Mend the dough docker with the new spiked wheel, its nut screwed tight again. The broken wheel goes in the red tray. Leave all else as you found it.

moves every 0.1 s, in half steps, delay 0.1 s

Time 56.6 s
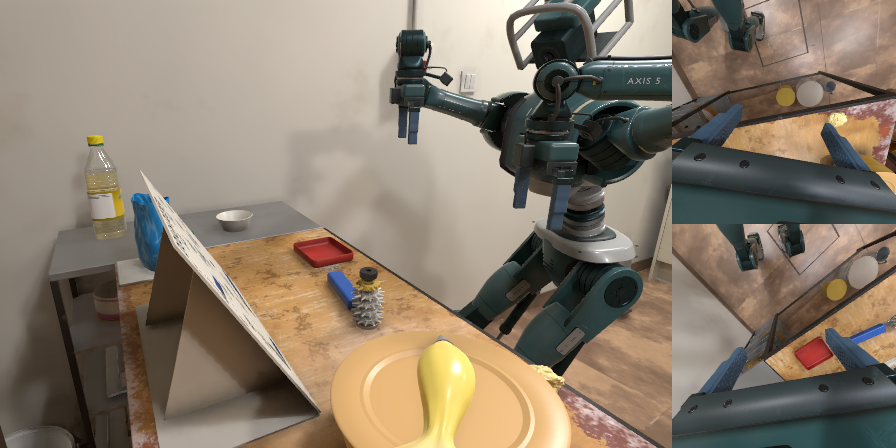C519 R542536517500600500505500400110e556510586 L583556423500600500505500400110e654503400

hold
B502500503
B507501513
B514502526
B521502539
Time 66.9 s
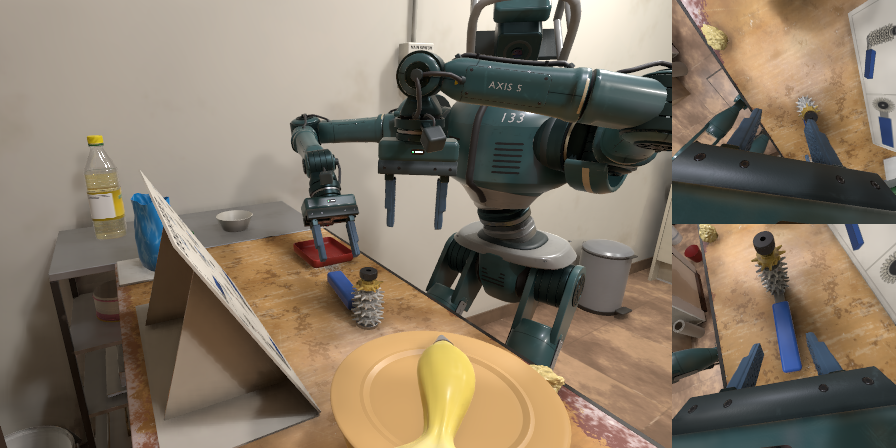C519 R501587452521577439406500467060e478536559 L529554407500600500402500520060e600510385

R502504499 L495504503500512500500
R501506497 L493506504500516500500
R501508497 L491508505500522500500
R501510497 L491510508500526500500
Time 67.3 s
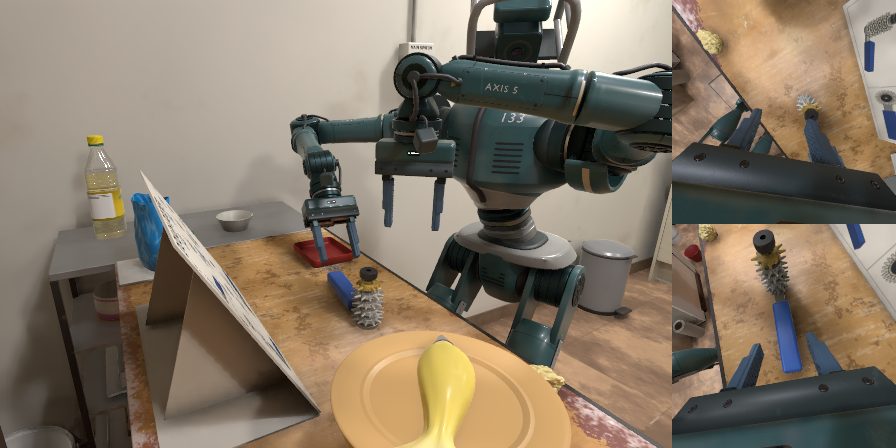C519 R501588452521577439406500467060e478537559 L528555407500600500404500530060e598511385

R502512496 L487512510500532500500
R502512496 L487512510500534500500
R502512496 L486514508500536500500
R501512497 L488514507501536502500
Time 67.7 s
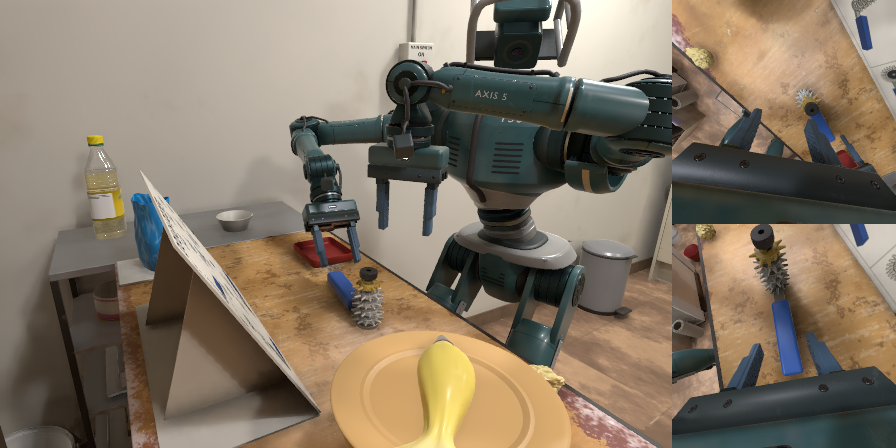C519 R502590451521577439406500467060e477538558 L525557409500600500414500551060e595513386

R500512496 L487514510501538502500e489504504
R500512496 L487514510498536501500
R502512496 L487514510498536501500
R501512495 L487514510500536500500
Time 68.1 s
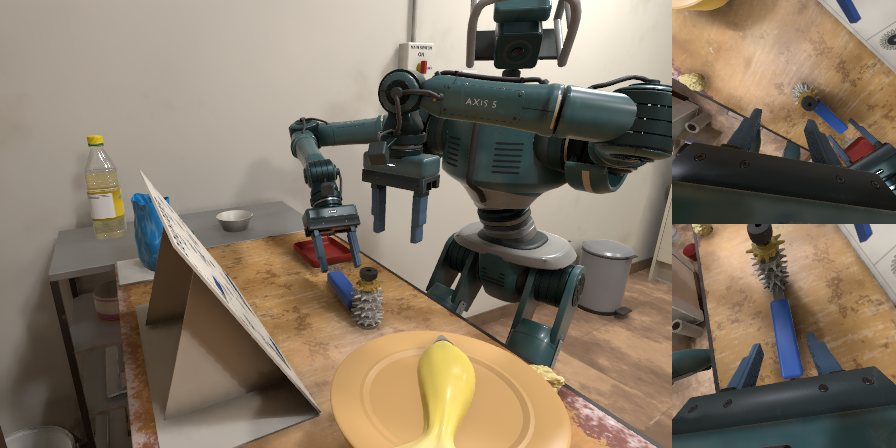C519 R502593450521577439406500467060e477539556 L523560411500600500430500572060e593514387

R501512495 L486514511500538500500
R500512496 L486514511500538500500
R501514497 L486514508500538500500
R501514497 L486514508500536500500
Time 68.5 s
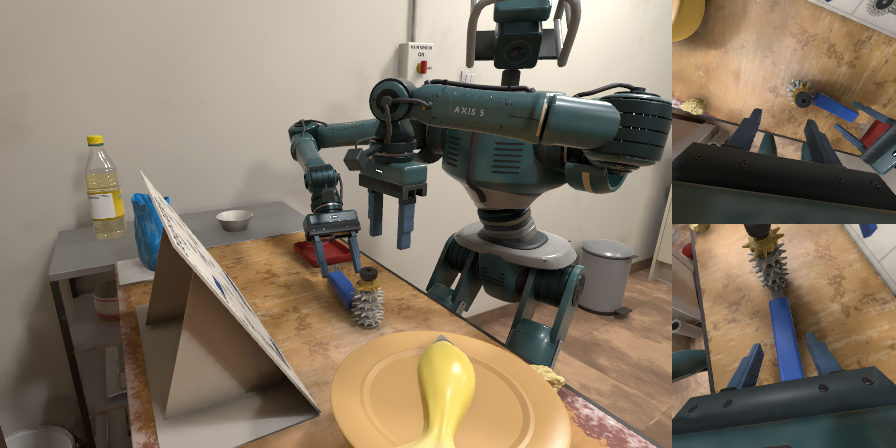C519 R502595449521577439406500467060e477540555 L520563413500600500453500588060e590517388

R502514496 L486514511500536500500
R501512495 L486512511500536500500e488502507
R501512495 L486512508500536500500
R500512496 L486512508500536500500
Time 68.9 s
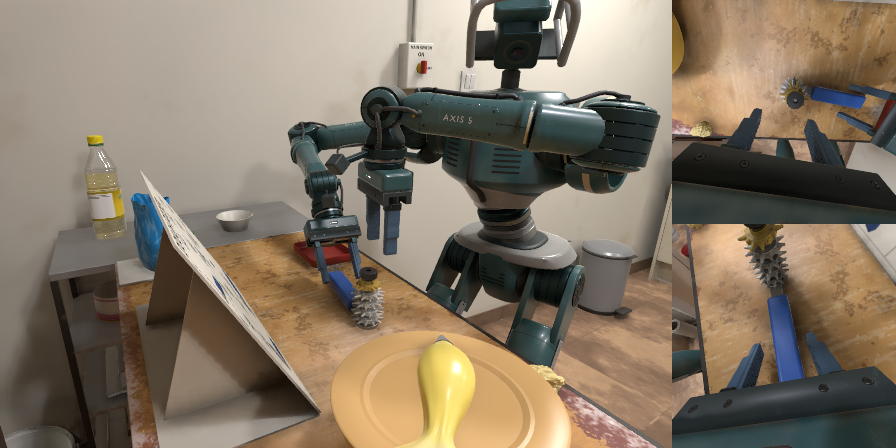C519 R502598448521576439406500467060e477541554 L517566415500600500477500597060e587518390

R501514497 L487514510500536500500
R501510497 L489512509500532500500
R502508499 L491512508500526500500
R502506499 L491510505500522500500
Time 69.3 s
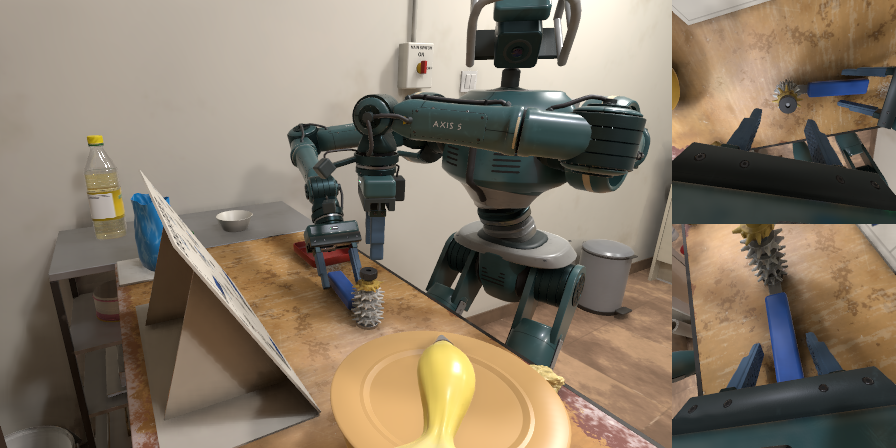C519 R502600447521577439406500467060e477542553 L514569417500600500502500600060e584520391

R501506497 L493508504500518500500
R501504497 L495504503501512502500
L497502502501508502500
R500502500 L498500501500504500500
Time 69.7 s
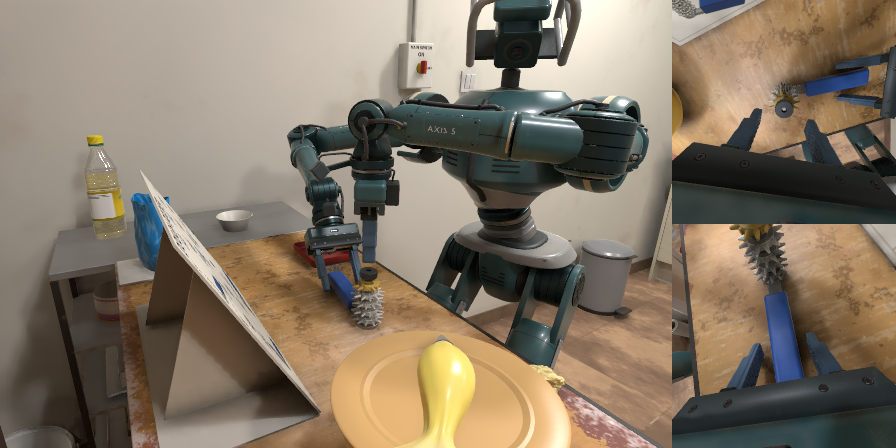C519 R503601447521577439406500467060e477542552 L513570418500600500513500599060e583521392

hold
hold
hold
R500500500500500500460
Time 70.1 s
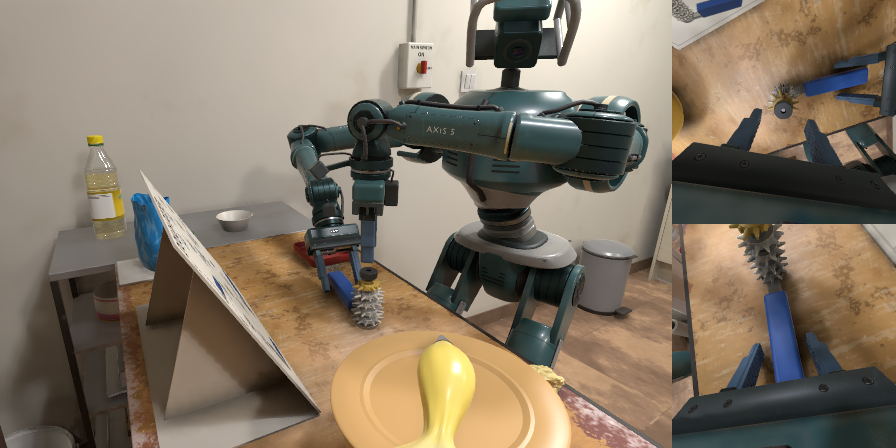C519 R502602447521577439406500467060e477542552 L513570418500600500514500599060e583521392

R500500500500500500460
R500500500500500500460
R500500500500500500460
R500500500500500500463
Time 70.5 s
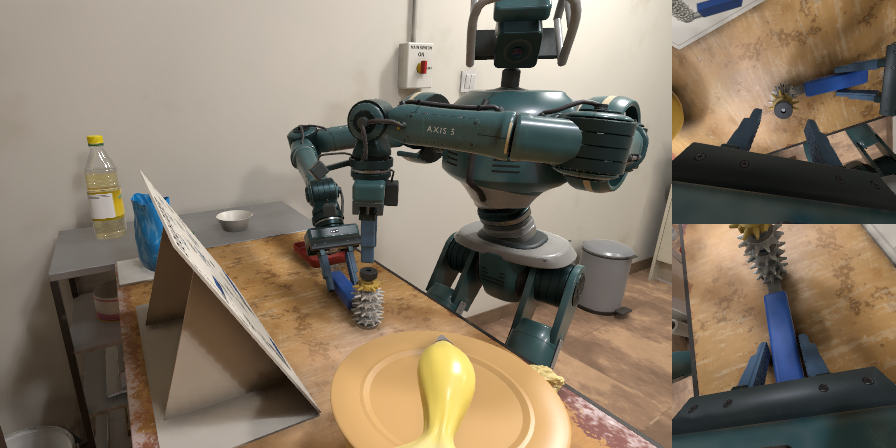C519 R502602447521577439406500467034e477543552 L513570418500600500514500599060e583521392

hold
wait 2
L500504500500500500486
L500506500
L500512500500502500500
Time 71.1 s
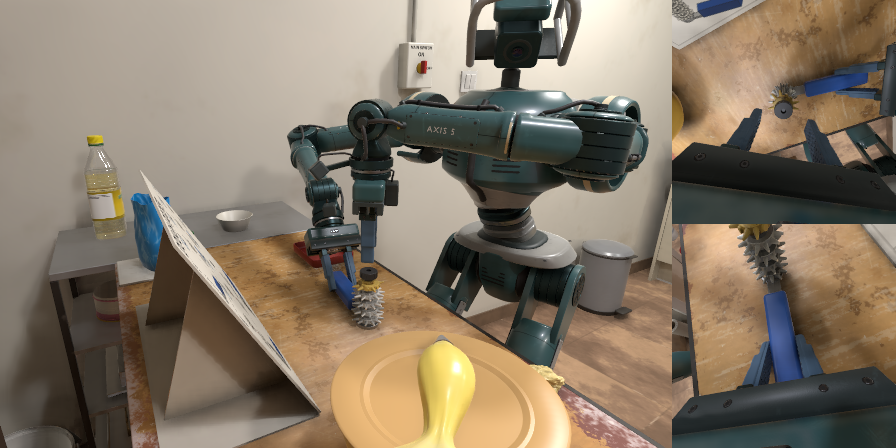C519 R502602447521577439406500467034e477543552 L513570418500600500514500599053e583521392

L500514500500504500500
L502518499500504500500
L502520499500504500500
L500522500500504500500
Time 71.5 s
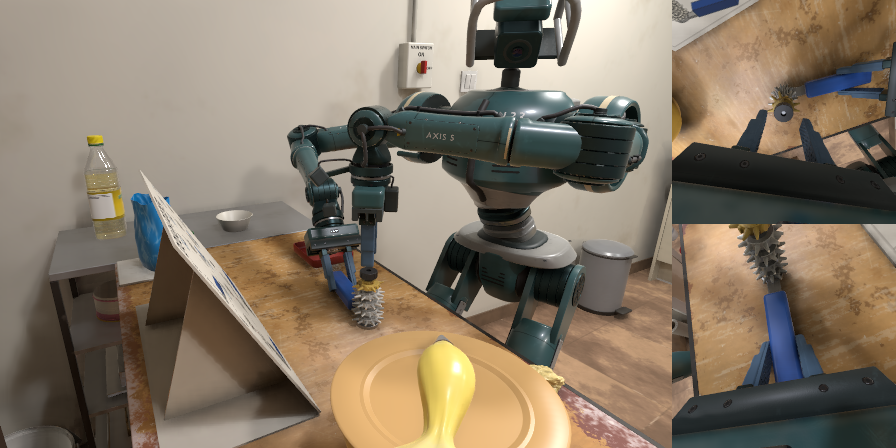C519 R502602447521577439406500467034e477543552 L513574418500600500517500599046e583523391

L499522498500504500500e500504500
L499520498
L499520498500504500500
L500520500
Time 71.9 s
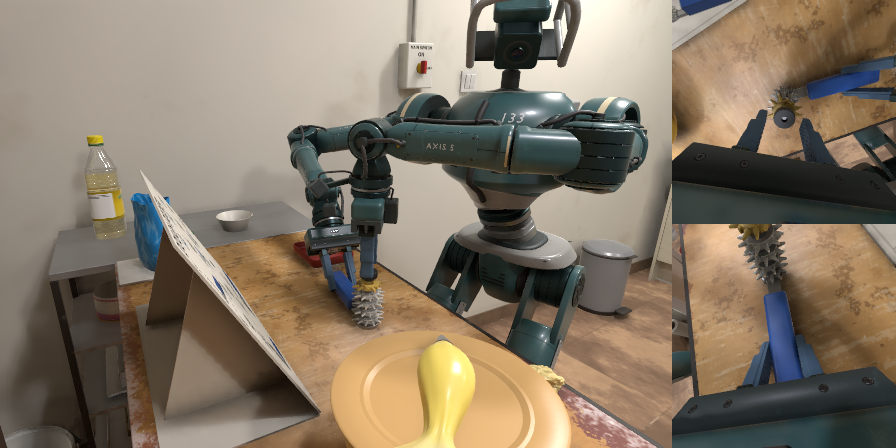C519 R502602447521577439406500467034e477543553 L513578417500600500519500598046e583525391

L502518499500504500500
L502512499
L500508500
L500504500
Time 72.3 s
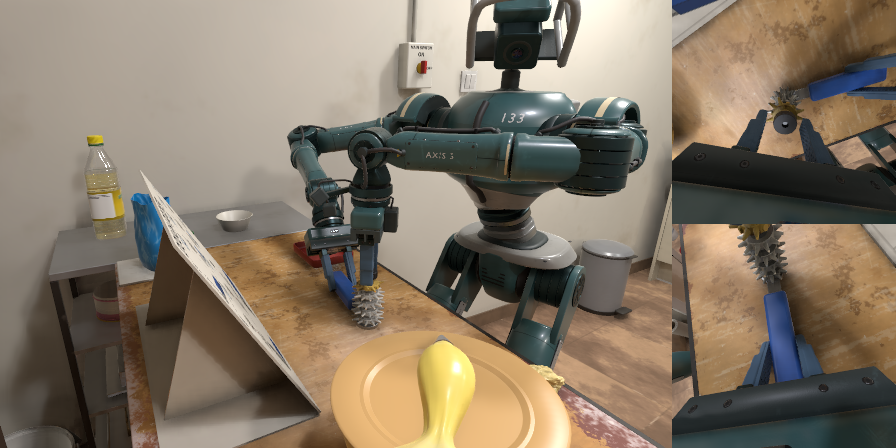C519 R502602447521577439406500467034e477543553 L513581417500600500521500598046e583526391

hold
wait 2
L500500500500500500460
L499500503500500500460
L499500503500500500460
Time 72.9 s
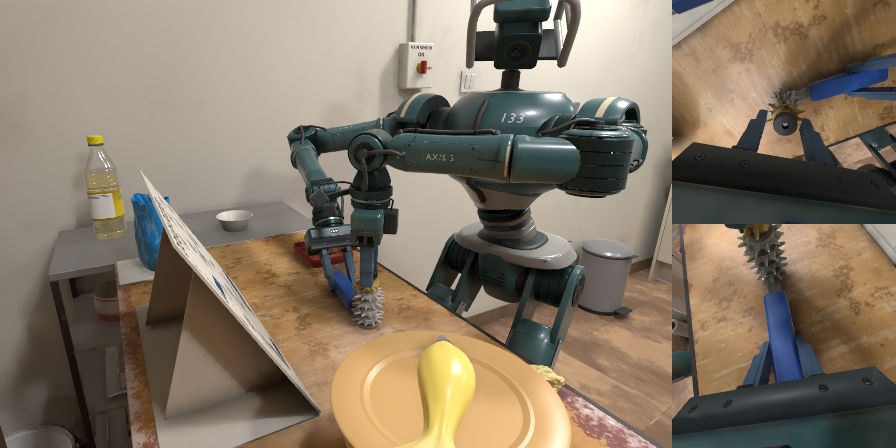C519 R502602447521577439406500467034e477543553 L513582417500600500521500598040e583526391

L499500503500500500464
hold
hold
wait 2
L500500500500494500500
